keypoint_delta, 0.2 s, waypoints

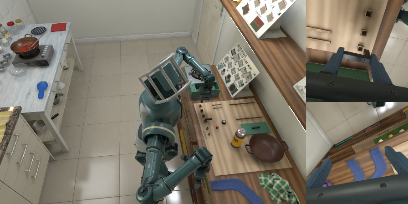R 209 1093 459, 0 100 0, 16 0 99, 110. L 382 1264 1132, 1 100 -1, -100 1 -7, 52. Base. Camera 1390, -1 75 66, 100 1 0

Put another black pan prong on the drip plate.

R500500499 L491477550510500502490500501 B500500500
